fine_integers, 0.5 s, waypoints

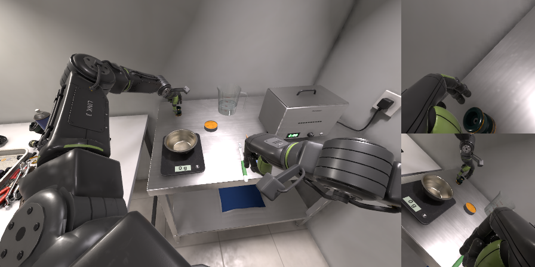R 362 109 1022, 11 19 -98, 49 84 22, 0, tips 21 44 80, 17 48 124, 6 44 74, -10 40 66, -22 38 60. L 584 604 900, 12 5 -99, -86 -49 -13, 68, tips 15 -6 124, 23 -92 125, 6 -87 125, -11 -40 66, -22 -39 60. Camera 89 55 1356, 59 46 -67, 62 -79 0
36217,10909,102248,8004,29589,3292,0,2095,4388,8027,1719,4778,12449,595,4368,7417,-982,4005,6602,-2235,3848,5952,58395,60384,89959,-26238,15226,-1184,6839,1523,-602,12431,2317,-9168,12543,609,-8714,12524,-1056,-3986,6595,-2170,-3911,5974

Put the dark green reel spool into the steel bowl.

36198,10899,102255,7998,29589,3301,0,2094,4396,8002,1731,4792,12491,594,4351,7440,-956,3977,6609,-2233,3849,5944,58412,60345,88974,-26230,15230,-1191,5653,1526,-1374,12436,2345,-8611,12539,605,-8046,12526,-953,-3986,6593,-2070,-3911,5974
